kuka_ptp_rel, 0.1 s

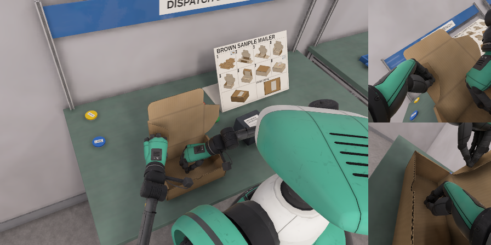R joints 63 52 -92 117 49 -31 17, 387 -23 896, 8 13 -99, 49 86 16, 0, tips 14 47 122, 22 50 125, 5 49 124, -13 51 122, -28 53 109. L joints -1 37 -25 129 9 -23 23, 457 55 1036, 62 -40 -67, -56 36 -74, 0, tips 13 -48 122, 22 -50 125, 4 -50 125, -13 -51 122, -28 -53 110. Torso joints 340. Base. Camera -67 371 1834, 53 -41 -74, -55 -83 7

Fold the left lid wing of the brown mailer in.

R: PTP_REL {A1 0.00, A2 -0.05, A3 0.01, A4 -0.01, A5 -0.03, A6 -0.04, A7 0.03}
L: PTP_REL {A1 0.00, A2 -0.61, A3 0.00, A4 -0.04, A5 -0.56, A6 -0.36, A7 -0.01}
